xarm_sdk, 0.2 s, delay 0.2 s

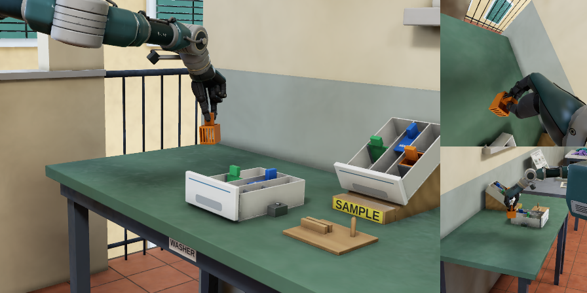R 635 -114 175, 18 -9 -98, 47 88 0, 7, tips 15 35 125, 23 57 126, 6 56 126, -10 43 56, -22 42 51. Base. Camera 280 -1535 395, 26 95 -20, 97 -26 2
arm.set_servo_cartesian([634.6, -114.0, 175.3, 179.8, 11.7, 151.6])
arm.set_gripper_position(60)
arm.move_thumb(15.0, 34.8, 124.8)
arm.move_index(23.2, 57.1, 125.6)
arm.move_middle(5.7, 56.0, 126.0)
arm.move_ring(-10.0, 42.9, 55.9)
arm.move_little(-21.7, 41.6, 50.7)
base.move(0.0, 0.0, 0.0)

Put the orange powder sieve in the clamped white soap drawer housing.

arm.set_servo_cartesian([656.1, -214.8, 176.2, 180.2, 13.1, 137.0])
arm.set_gripper_position(0)
arm.move_thumb(15.0, 52.8, 117.8)
arm.move_index(21.9, 48.5, 122.3)
arm.move_middle(5.2, 46.6, 121.2)
arm.move_ring(-10.3, 42.4, 56.1)
arm.move_little(-21.1, 40.9, 51.2)
base.move(0.1, -0.2, 0.0)
